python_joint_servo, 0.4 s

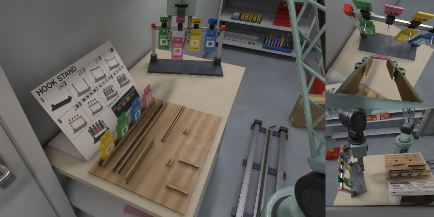R joints 40 29 92 -8 48 31, 664 -571 1057, 10 -21 -97, -92 -40 -1, 57. Torso joints 10. Base. Camera 293 426 1529, 31 -70 -64, -91 -42 1
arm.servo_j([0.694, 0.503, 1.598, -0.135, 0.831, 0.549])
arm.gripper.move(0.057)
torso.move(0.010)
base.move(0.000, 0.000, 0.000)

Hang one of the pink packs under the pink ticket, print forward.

arm.servo_j([0.729, 0.575, 1.461, -0.152, 0.885, 0.572])
arm.gripper.move(0.048)
